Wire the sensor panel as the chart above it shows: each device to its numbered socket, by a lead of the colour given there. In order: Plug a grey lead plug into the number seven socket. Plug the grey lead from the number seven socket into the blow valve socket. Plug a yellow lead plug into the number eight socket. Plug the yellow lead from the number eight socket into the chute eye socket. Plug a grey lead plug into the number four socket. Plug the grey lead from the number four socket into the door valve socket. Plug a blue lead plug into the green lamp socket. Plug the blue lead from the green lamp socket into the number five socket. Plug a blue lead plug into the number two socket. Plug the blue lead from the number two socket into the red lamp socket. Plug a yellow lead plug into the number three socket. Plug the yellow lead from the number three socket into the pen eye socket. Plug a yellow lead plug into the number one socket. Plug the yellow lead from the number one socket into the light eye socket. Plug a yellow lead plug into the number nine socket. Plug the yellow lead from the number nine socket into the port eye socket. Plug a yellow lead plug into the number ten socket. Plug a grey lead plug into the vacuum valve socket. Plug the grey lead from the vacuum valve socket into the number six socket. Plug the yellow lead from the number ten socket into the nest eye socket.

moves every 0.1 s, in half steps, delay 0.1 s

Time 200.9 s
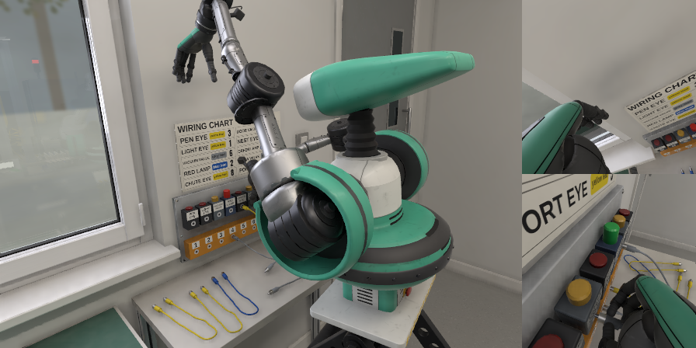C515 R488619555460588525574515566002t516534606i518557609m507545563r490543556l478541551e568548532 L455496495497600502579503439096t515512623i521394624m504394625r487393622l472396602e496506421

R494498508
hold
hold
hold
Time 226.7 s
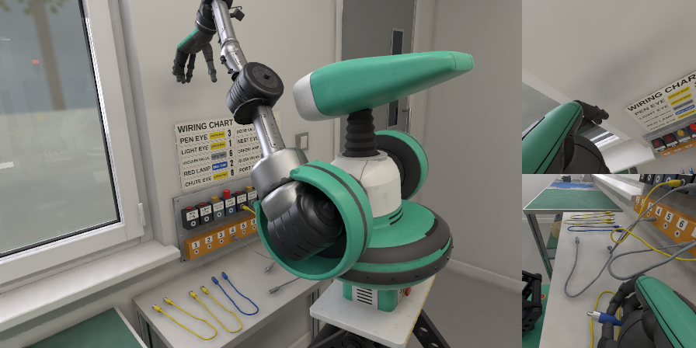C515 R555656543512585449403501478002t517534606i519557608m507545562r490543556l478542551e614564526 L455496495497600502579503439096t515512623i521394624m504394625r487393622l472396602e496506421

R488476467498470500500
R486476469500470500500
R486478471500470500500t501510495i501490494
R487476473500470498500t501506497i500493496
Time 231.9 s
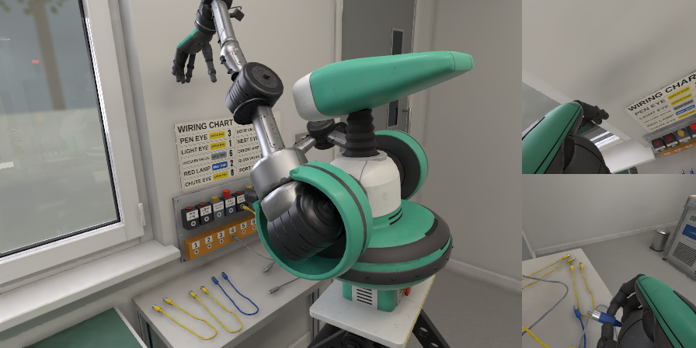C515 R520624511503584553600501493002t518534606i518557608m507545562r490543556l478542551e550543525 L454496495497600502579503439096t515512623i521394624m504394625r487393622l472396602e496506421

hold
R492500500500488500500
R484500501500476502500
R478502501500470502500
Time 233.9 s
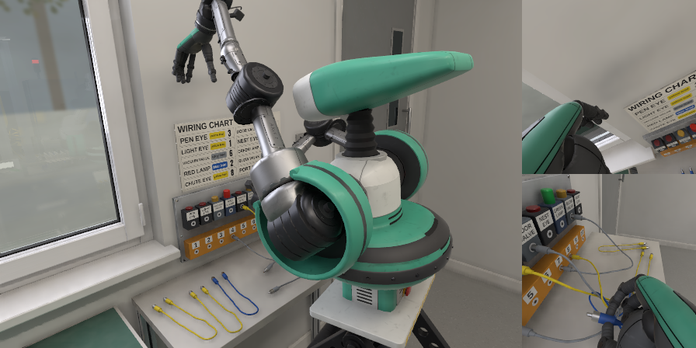C515 R498628514463584539579507561002t517534607i520557609m507545562r490543556l478542551e547540522 L454496495497600502579503439096t515512623i521394624m504394625r487393622l472396602e496506421

hold
R502500502
R506500502
R512500505500502500500
R516500505
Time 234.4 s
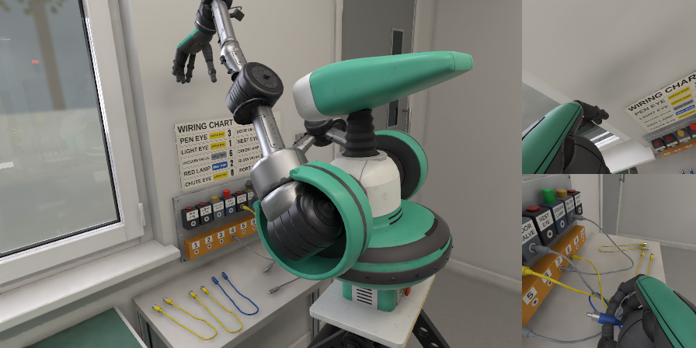C515 R499628514463584539579507561002t517534607i520557609m507545562r490543556l478542551e548540523 L454496495497600502579503439096t515512623i521394624m504394625r487393622l472396602e496506421

R518500507500502500500
R522500507500502500500
R526500509500502500500
R530500510500504500500t502508496
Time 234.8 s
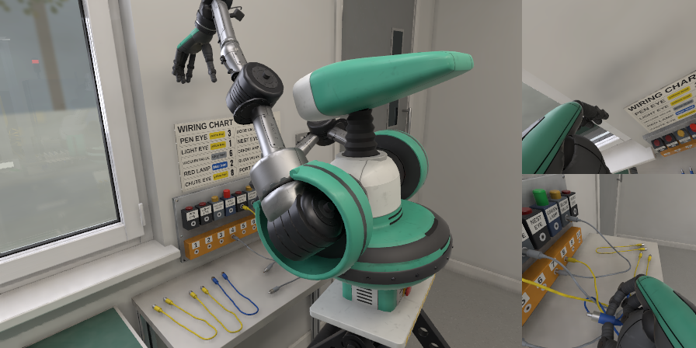C515 R503628516463584539580507560002t517534607i520557609m507545562r490543556l478542551e551539524 L454496495497600502579503439096t515512623i521394624m504394625r487393622l472396602e496506421

R530502510
R530502508500502500500
R528500508500502500500
R530498510500504500500e522492505
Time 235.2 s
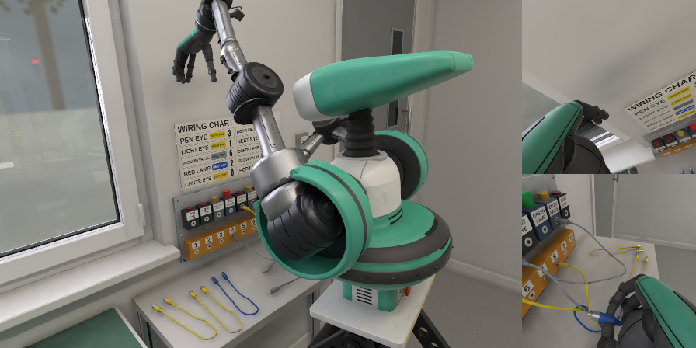C515 R509628518464584540581507559002t518534607i520557609m507545562r490543556l478542551e556539526 L454496495497600502579503439096t515512623i521394624m504394625r487393622l472396602e496506421

R529500512500504500500
R529502514
R529500514500502500500
R529500512500504500500
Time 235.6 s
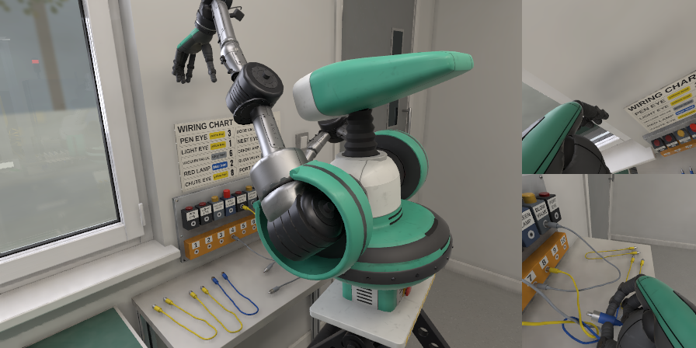C515 R515628520464584540582507557002t518534607i520557609m507545562r490543556l478542551e561538528 L454496495497600502579503439096t515512623i521394624m504394625r487393622l472396602e496506421

R529500512500504500500
R529500512500504500500e533512512
R530500510500506500500e539522514
R530502510500506500500e537518510
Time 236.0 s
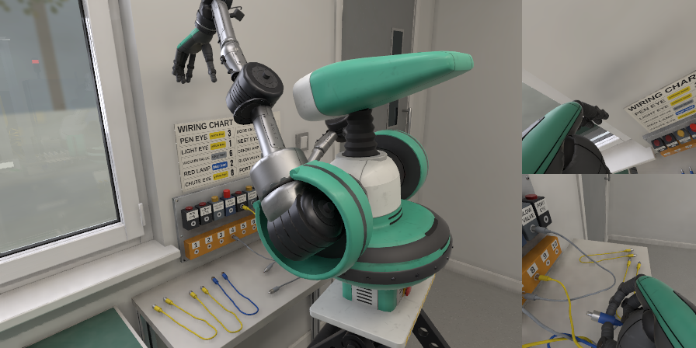C515 R522628523465584541583508555002t518534607i520557609m507545562r490543556l478542551e568539530 L454496495497600502579503439096t515512623i521394624m504394625r487393622l472396602e496506421

R531502512500506500500e534510508
R531500512e540516508
R530500510500504500500e546524509
R529502512502506498500e542522506
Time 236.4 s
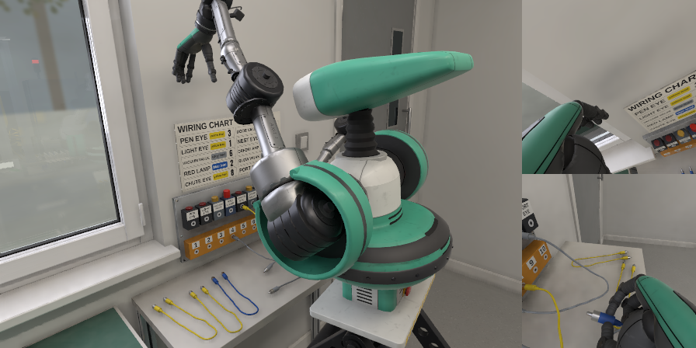C515 R528629525467584542585508551002t518534607i520557609m507545562r490543556l478542551e577542532 L454496495497600502579503439096t515512623i521394624m504394625r487393622l472396602e496506421

R531502512502506500500e542522504
R531502512500504500500e550526503
R529502512500504500500e552528501
R527500514500506500500e552530497
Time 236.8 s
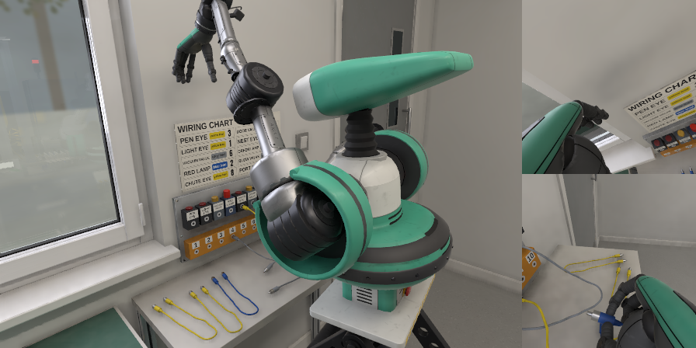C515 R535629528469584544587508548002t518534607i520557609m507545562r490543556l478542551e587548533 L454496495497600502579503439096t515512623i521394624m504394625r487393622l472396602e496506421

R527498518500506500500e550528495
R525498517e550526493
R523500517502504500500t502508496e547524491
R523502519502504500500e545522489
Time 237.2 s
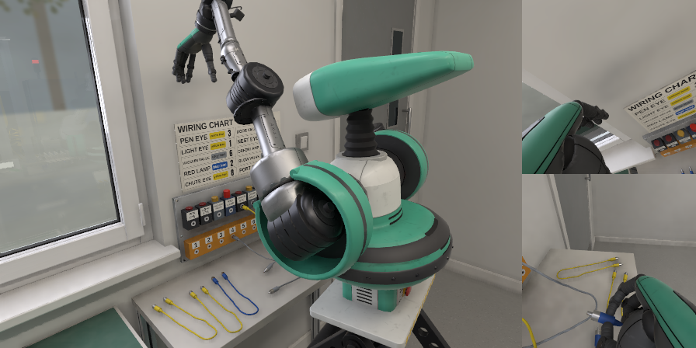C515 R541629531470585544589508545002t518534607i520557609m507545562r490543556l478542551e598554532 L454496495497600502579503439096t515512623i521394624m504394625r487393622l472396602e496506421

R523500521e545520487
R521496521500502500500e547518485
R521496521t501507497i500494497
R521494521
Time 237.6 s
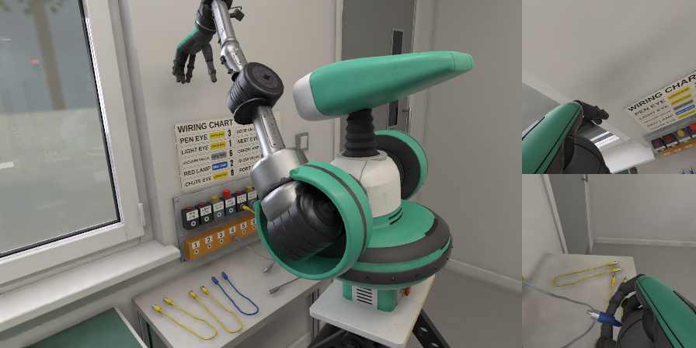C515 R545629536471584545590508543002t519534606i520557609m507545562r490543556l478542551e608558529 L454496495497600502579503439096t515512623i521394624m504394625r487393622l472396602e496506421

R519492521
R519490523
R521490523
R519488523
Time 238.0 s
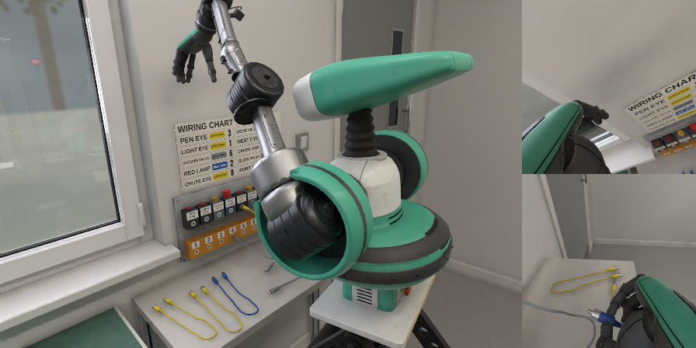C515 R550628541471584545590508543002t519534606i518557609m507545562r490543556l478542551e616560525 L454496495497600502579503439096t515512623i521394624m504394625r487393622l472396602e496506421

R517488521
R513490519
R511492517
R509494515
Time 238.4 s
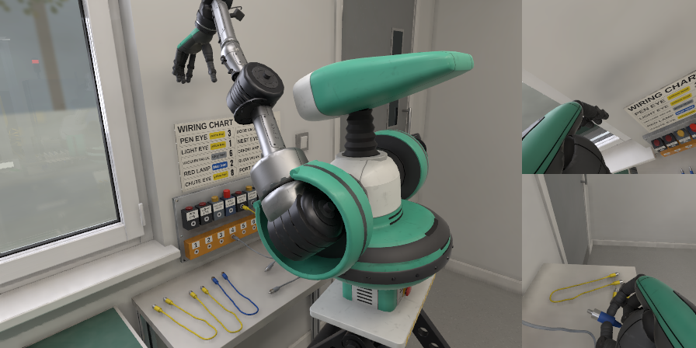C515 R553626546471584545590508543002t519534606i518557609m507545562r490543556l478542551e623561521 L454496495497600502579503439096t515512623i521394624m504394625r487393622l472396602e496506421

R507494510
R504496506
R502498502
hold
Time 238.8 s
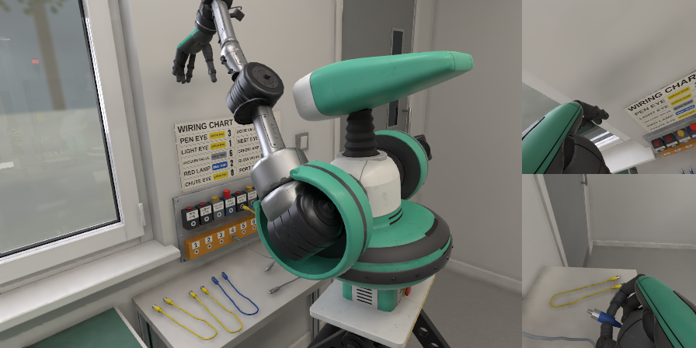C515 R555625548471584545590508543002t519534606i518557609m507545562r490543556l478542551e626562520 L454496495497600502579503439096t515512623i521394624m504394625r487393622l472396602e496506421

hold
hold
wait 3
R496496502498498500500
R490492501498494500500t500507497i501493496
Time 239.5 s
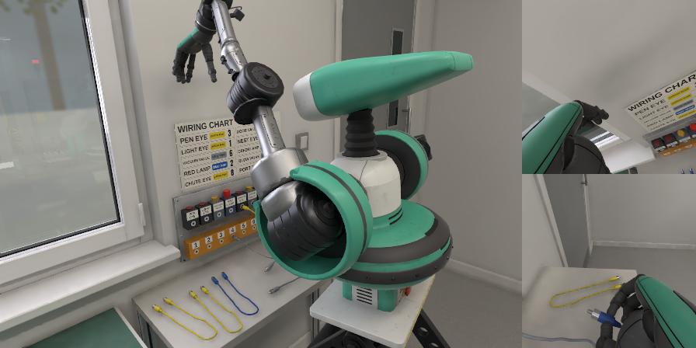C515 R555625548471584545590507543002t519534606i518557609m507545562r490543556l478542551e626562520 L454496495497600502579503439096t515512623i521394624m504394625r487393622l472396602e496506421

R484490501498492498500
R480488501496492498500
R472486502494490498500
R466484502492488498500
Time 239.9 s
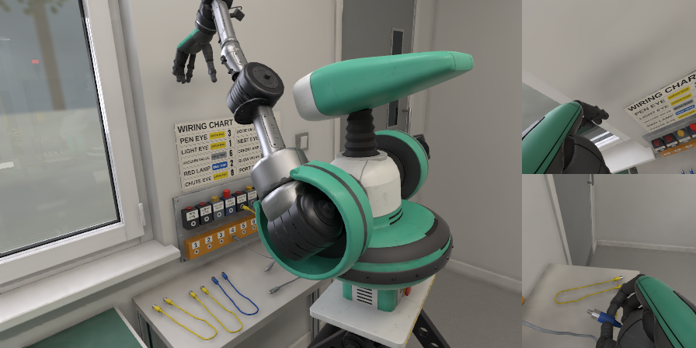C515 R552623548470586542588507547002t519534606i518557609m507545562r490543556l478542551e624561521 L454496495497600502579503439096t515512623i521394624m504394625r487393622l472396602e496506421

R462482504492484498500
R458480508492482498500
R459480512492482496500
R461482514490482495500
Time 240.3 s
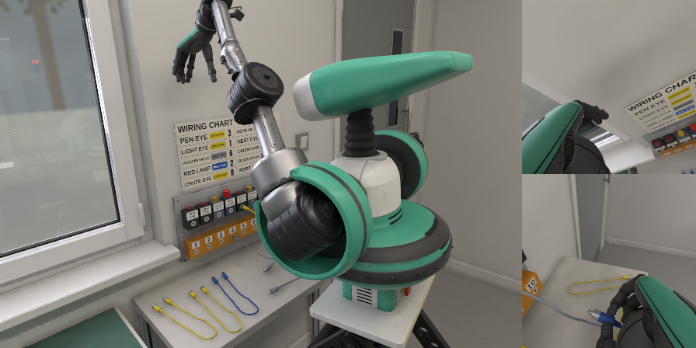C515 R544619549468588534582509556002t519534606i518557609m507545562r490543556l478542551e620559524 L454496495497600502579503439096t515512623i521394624m504394625r487393622l472396602e496506421

R461486516490482497500
R461490518492482498500
R463494518494484498500
R463496520494490500500
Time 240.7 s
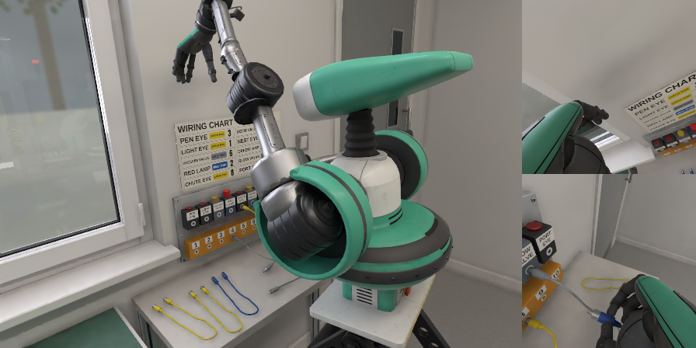C515 R535617552466591523574510566002t519534606i518557609m507545562r490543556l478542551e615557526 L454496495497600502579503439096t515512623i521394624m504394625r487393622l472396602e496506421

R463498522
R465502524500498502500
R464504526500498502500
R462504528t500508496i502492495
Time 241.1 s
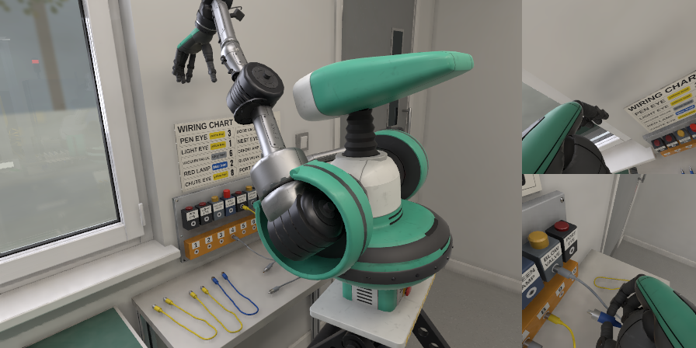C515 R527617557465592519571512569002t519534606i518557609m507545562r490543556l478542551e608555529 L454496495497600502579503439096t515512623i521394624m504394625r487393622l472396602e496506421

R462506528500500504500t500508497
R464506528t500509496i502491495
R470504526t501510495i502490494
R475504523500500502500t501511495i501489494
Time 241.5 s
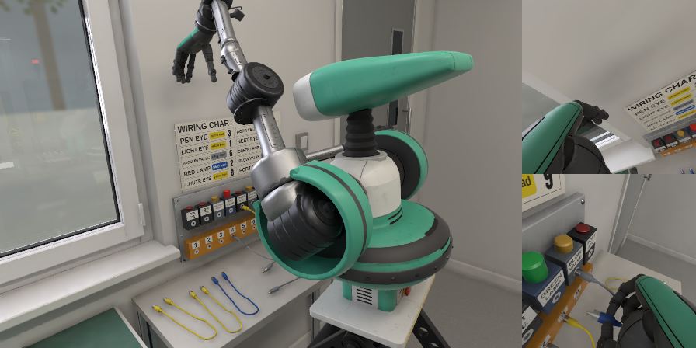C515 R519618563464591519571514569002t518534607i519557609m507545562r490543556l478542551e601554531 L454496495497600502579503439096t515512623i521394624m504394625r487393622l472396602e496506421

R481504519t501507497i500492496
R485504515
R489504511
R494504508
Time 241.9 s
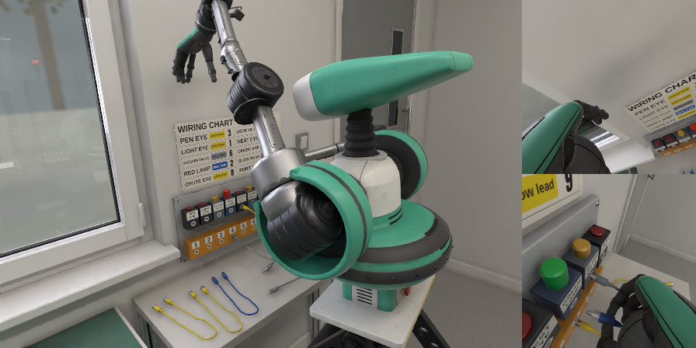C515 R514619567463591518571515569002t518534607i518557609m507545562r490543556l478542551e596554532 L454496495497600502579503439096t515512623i521394624m504394625r487393622l472396602e496506421

R496502504
hold
hold
hold
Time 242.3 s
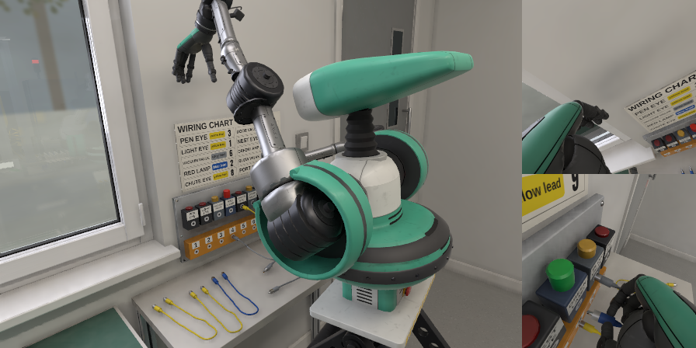C515 R513620568463591519571514569002t518534607i518557609m507545562r490543556l478542551e595554533 L454496495497600502579503439096t515512623i521394624m504394625r487393622l472396602e496506421

hold
hold
hold
hold
